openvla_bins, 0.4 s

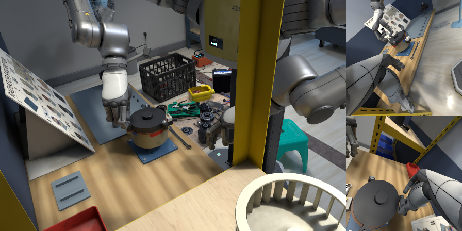R -129 20 774, 8 82 56, -2 57 -82, 7, tips 17 34 122, 18 68 124, 7 46 80, -11 44 71. L 164 76 726, 8 82 57, 97 5 -22, 104, tips 9 10 133, 26 -112 134, 7 -112 135, -11 -43 71. Base. Camera 553, -8 -82 -56

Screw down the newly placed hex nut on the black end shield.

128 128 128 128 128 128 0 129 132 128 129 124 128 128 128 128 128 128 128 128 128 128 128 128 128 254 128 128 128 128 128 128 128 128 128 128 128 128 128 128 128
